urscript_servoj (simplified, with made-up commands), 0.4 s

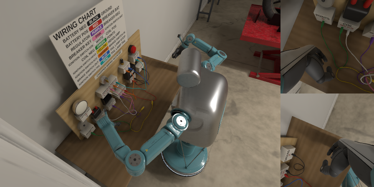R joints 146 116 -116 113 -81 86 -71, 393 -457 967, 44 80 -41, 9 -49 -87, 10, tips 17 29 107, 18 65 108, 7 43 74. L joints 122 77 -110 106 -75 80 -90, 448 339 939, -25 -70 -67, -39 -56 73, 10, tips 18 -29 106, 18 -65 107, 7 -44 74. Torso joints 229. Base. Camera 15 678 1927, 35 -52 -78, -87 -49 -6
right: servoj([2.5455, 2.0235, -2.0282, 1.9649, -1.4149, 1.4933, -1.2382])
right: rq_move(228)
right: set_thumb([0.017, 0.029, 0.107])
right: set_index([0.018, 0.065, 0.108])
right: set_middle([0.007, 0.043, 0.074])
left: servoj([2.1231, 1.3418, -1.9281, 1.8416, -1.3092, 1.4036, -1.5783])
left: rq_move(227)
left: set_thumb([0.018, -0.029, 0.106])
left: set_index([0.018, -0.065, 0.107])
left: set_middle([0.007, -0.044, 0.074])
set_torso([0.229])
set_base([0.000, 0.000, 0.0000])

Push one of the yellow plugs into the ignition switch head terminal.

right: servoj([2.5442, 2.0238, -2.0329, 1.9636, -1.4170, 1.4891, -1.2403])
right: set_thumb([0.018, 0.029, 0.106])
right: set_index([0.017, 0.065, 0.108])
left: servoj([2.1283, 1.3038, -1.8934, 2.1351, -1.3752, 1.3617, -1.4249])
set_torso([0.230])
